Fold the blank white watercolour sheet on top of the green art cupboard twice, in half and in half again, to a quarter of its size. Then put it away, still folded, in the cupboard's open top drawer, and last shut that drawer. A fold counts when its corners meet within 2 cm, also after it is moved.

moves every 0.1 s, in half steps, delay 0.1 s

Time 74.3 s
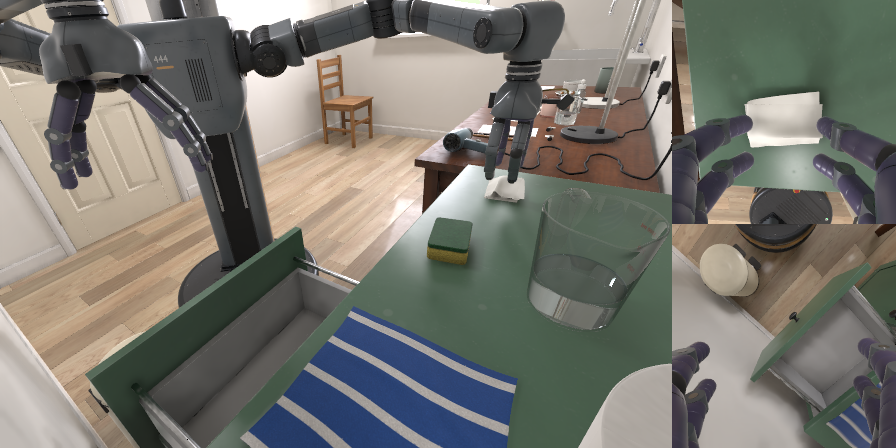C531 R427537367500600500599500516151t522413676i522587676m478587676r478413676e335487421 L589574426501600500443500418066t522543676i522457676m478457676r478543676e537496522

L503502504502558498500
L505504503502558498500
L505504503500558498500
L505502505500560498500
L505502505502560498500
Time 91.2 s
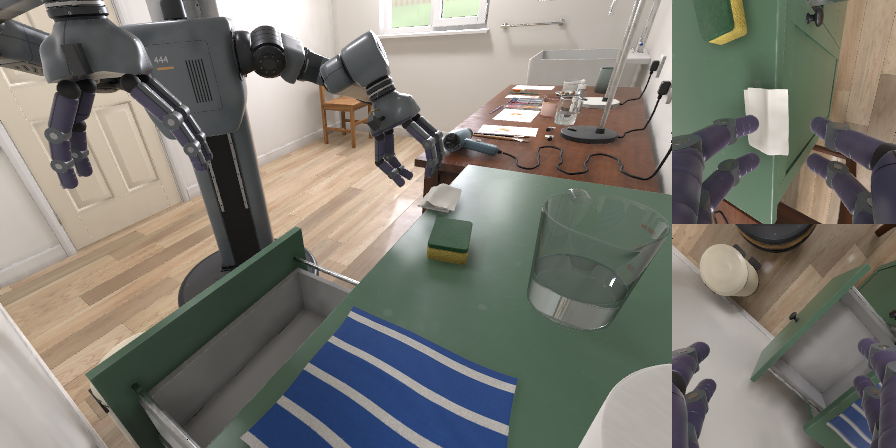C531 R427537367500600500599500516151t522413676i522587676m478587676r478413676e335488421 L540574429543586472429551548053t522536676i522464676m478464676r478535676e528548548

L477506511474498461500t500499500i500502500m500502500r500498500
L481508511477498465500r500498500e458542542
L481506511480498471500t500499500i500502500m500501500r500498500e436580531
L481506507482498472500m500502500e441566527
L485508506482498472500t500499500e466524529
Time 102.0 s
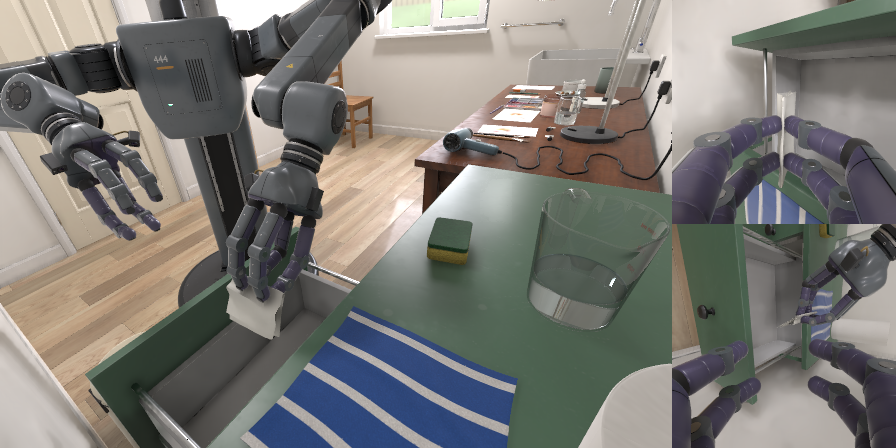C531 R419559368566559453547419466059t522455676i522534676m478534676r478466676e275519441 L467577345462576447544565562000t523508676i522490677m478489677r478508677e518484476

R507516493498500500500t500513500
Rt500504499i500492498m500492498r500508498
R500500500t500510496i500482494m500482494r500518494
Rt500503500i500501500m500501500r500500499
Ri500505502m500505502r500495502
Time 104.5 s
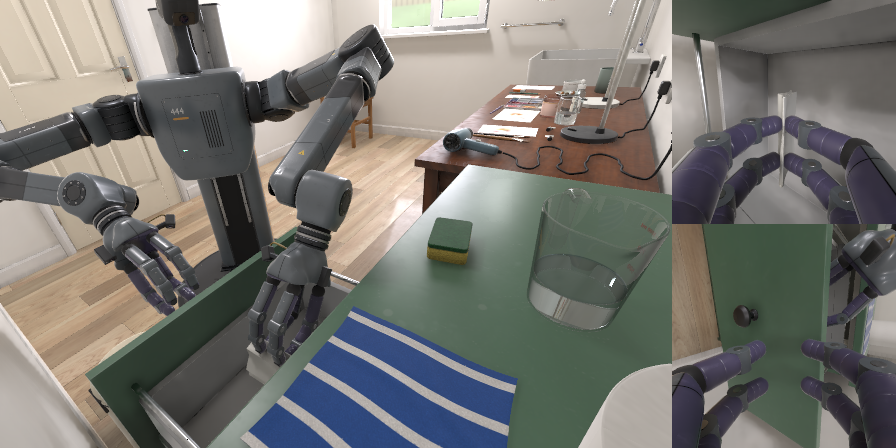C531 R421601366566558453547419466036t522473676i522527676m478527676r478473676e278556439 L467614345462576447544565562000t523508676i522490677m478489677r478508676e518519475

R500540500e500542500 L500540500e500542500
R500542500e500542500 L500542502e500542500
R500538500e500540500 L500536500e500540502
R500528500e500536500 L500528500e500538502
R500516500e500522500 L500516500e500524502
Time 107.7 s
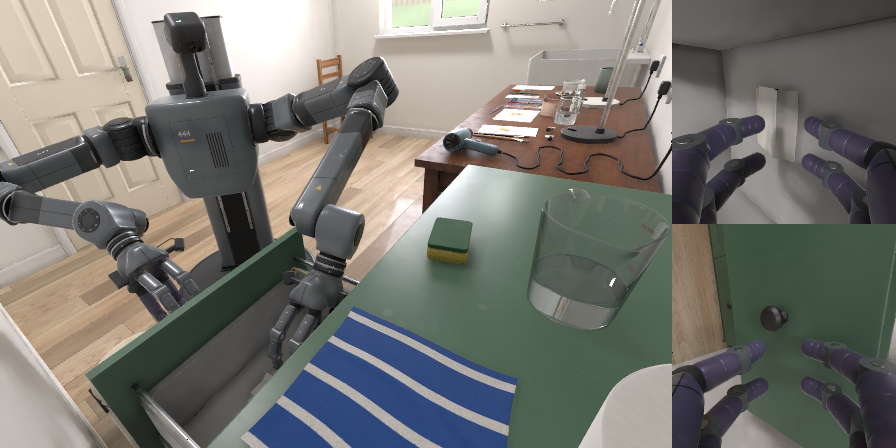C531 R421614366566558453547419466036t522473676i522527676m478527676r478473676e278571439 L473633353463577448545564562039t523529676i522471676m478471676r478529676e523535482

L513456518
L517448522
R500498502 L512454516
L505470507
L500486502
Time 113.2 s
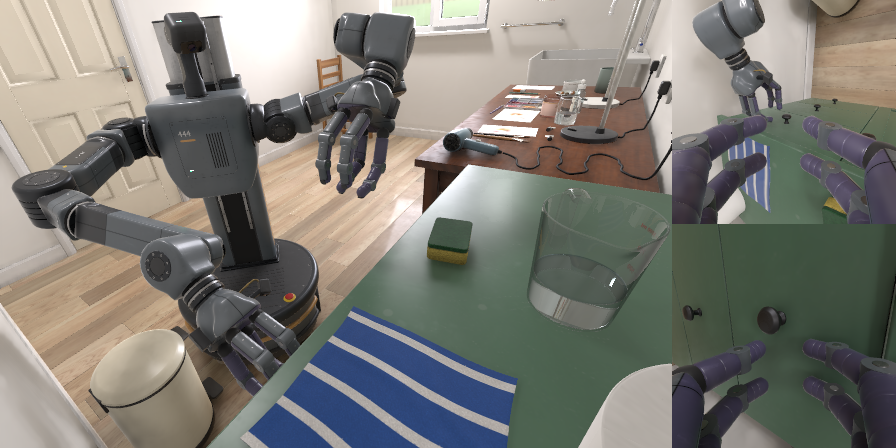C531 R473615329566558453547419466037t522473676i522529676m478529676r478473676e338570418 L500559387463577448545564562036t523528676i522472676m478472676r478528676e536540524

hold
R498500500m500499500
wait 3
R502500500
R504500497
R507500495
R509498493
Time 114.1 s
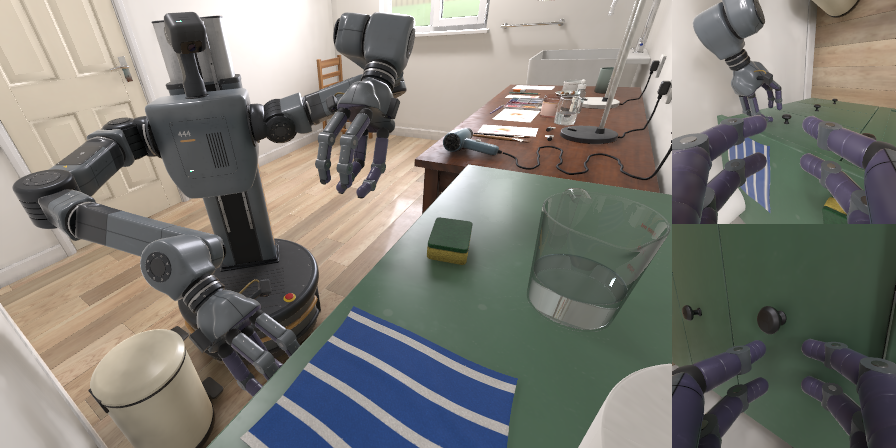C531 R474615328566558453547419466036t522473676i522528676m478528676r478473676e339570418 L500559387463577448545564562036t523528676i522472676m478472676r478528676e536540524

R509498495
R507498493
R507500495
R507500495
R507500493
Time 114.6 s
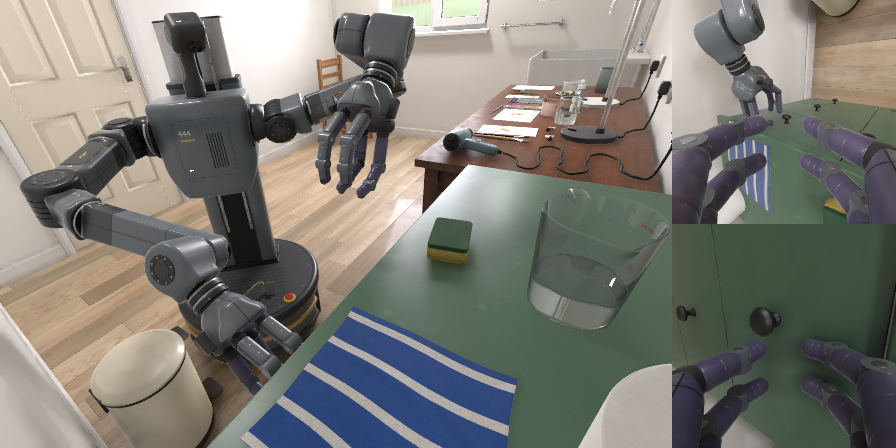C531 R476615327566558453547419466036t522473676i522528676m478528676r478473676e342570418 L500559387463577448545564562036t523528676i522472676m478472676r478528676e536540524

R507498493
R509500493
R511502490m500504501
R513504490i500505502m500506502
R500502500i500508503m500508503
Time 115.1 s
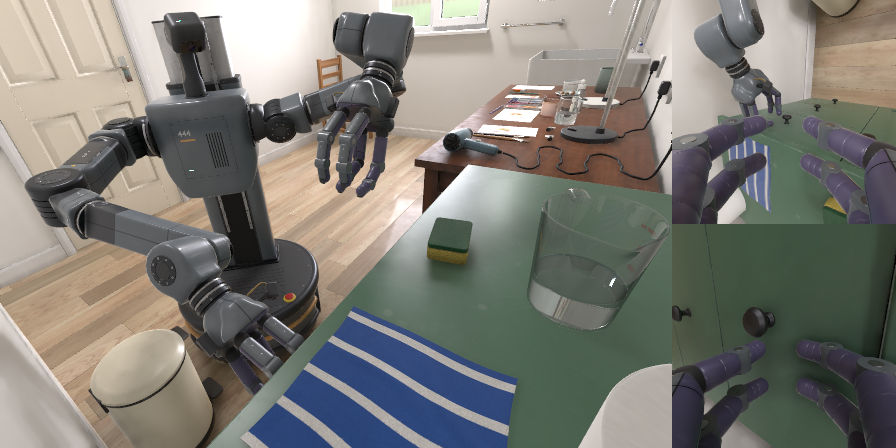C531 R478614326566558452547418467030t522473676i522522674m478521674r478473676e344570418 L500558387463577448545564562036t523528676i522472676m478472676r478528676e536540524

R498506500i500510504m500511504
Ri500509503m500510503
Ri500509503
Ri500509503m500510503
Ri500510503
Ri500510502m500511503
R496498503i500511502
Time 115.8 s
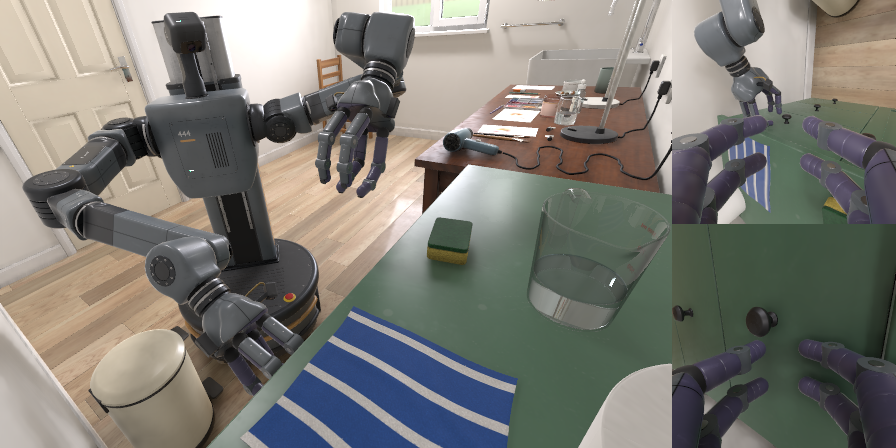C531 R477614326566558453547418466033t522473676i522525676m478525676r478473676e343570418 L500558387463577448545564562036t523528676i522472676m478472676r478528676e536540524

R482494513m500511502
R458484530m500509501
R436478548i500498500m500500499
R427478553i500494499m500494499
R429480553i500493498m500493498e407490511
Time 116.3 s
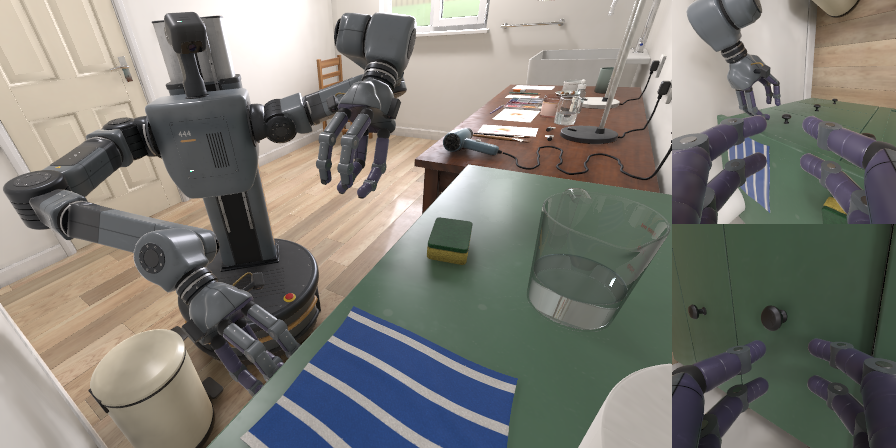C531 R468612332566558452547419466043t522473676i522535678m478535678r478473676e331570418 L500559387463577448545564562036t523528676i522472676m478472676r478528676e536540524

R445486540m500494499e433486510
R464490527
R482496515502500502500
R493498505
hold
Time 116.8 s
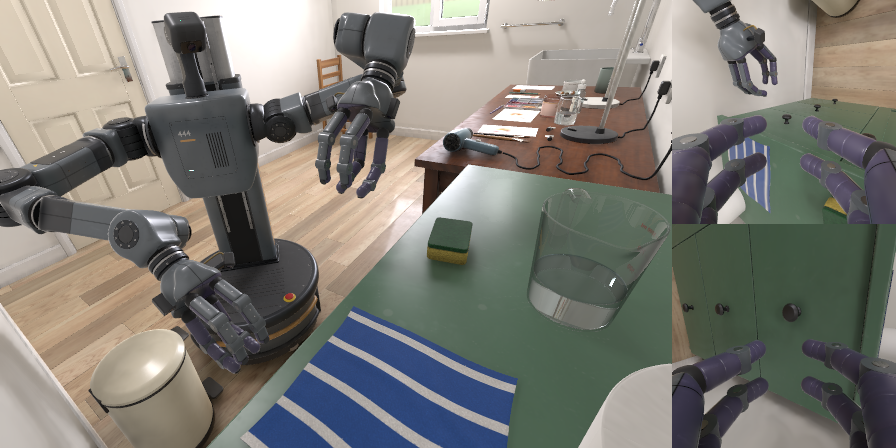C531 R456608341566558452547419466036t522473676i522528676m478528676r478473676e314568420 L500559387463577448545564562036t523528676i522472676m478472676r478528676e536540524

hold
hold
hold
R502500500
hold
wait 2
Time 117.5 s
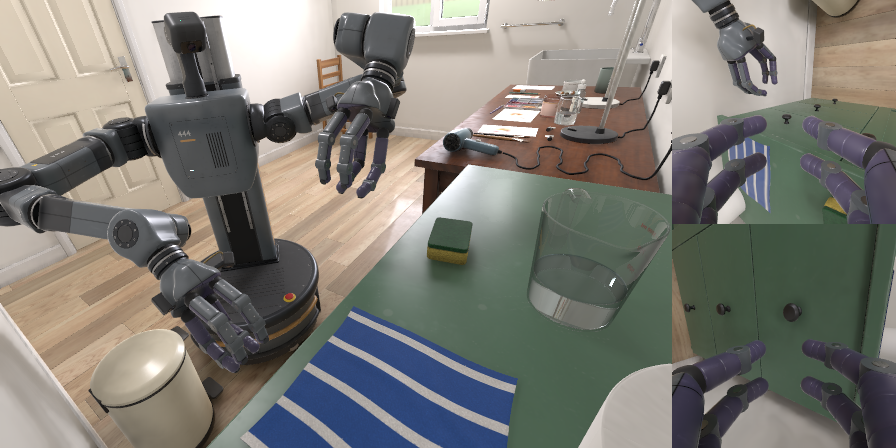C531 R455608342566559453548419466036t522473676i522528676m478528676r478473676e315568420 L500559387463577448545564562036t523528676i522472676m478472676r478528676e536540524

hold
hold
hold
hold
hold
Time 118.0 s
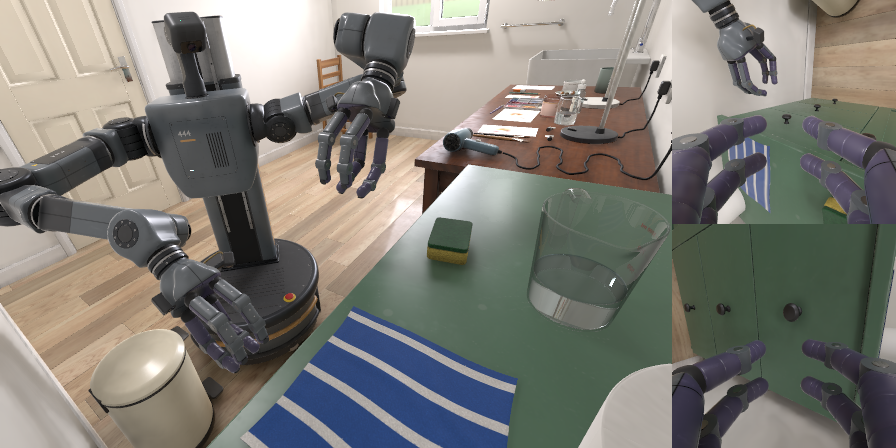C531 R455608342566559452548419466036t522473676i522528676m478528676r478473676e315568420 L500559387463577448545564562036t523528676i522472676m478472676r478528676e536540524

hold
hold
hold
hold
hold
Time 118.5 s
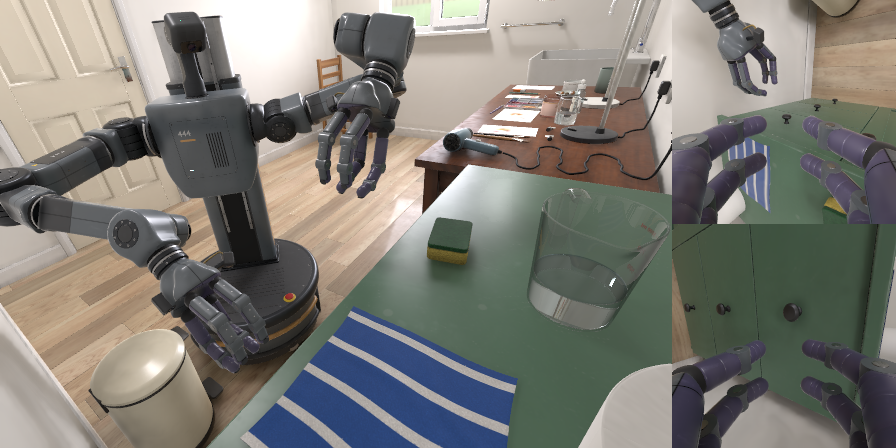C531 R455608342566559452548419466036t522473676i522528676m478528676r478473676e315568420 L500559387463577448545564562036t523528676i522472676m478472676r478528676e536540524

done
